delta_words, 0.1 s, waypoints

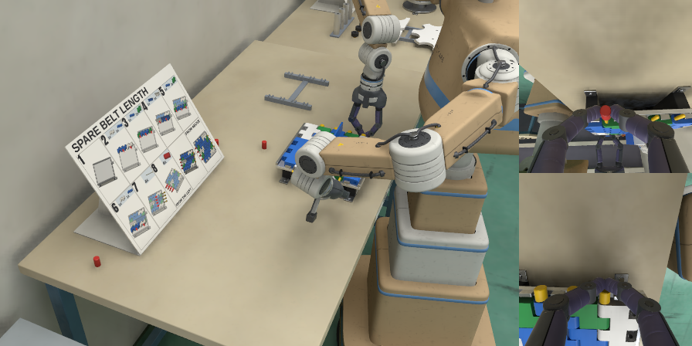R 295 908 1355, 0 100 -2, 91 0 -41, 0, tips 0 -8 146, 0 4 147. L 177 909 1095, 29 70 65, -91 0 42, 7, tips 0 12 145, 0 -11 146. Base. Camera 1830, 0 61 79, 100 0 0

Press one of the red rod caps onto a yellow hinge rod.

R near 1 tipaway 0t500506497i500490495 L right 2 away 5 close 7t500483492i500524488 B500500500
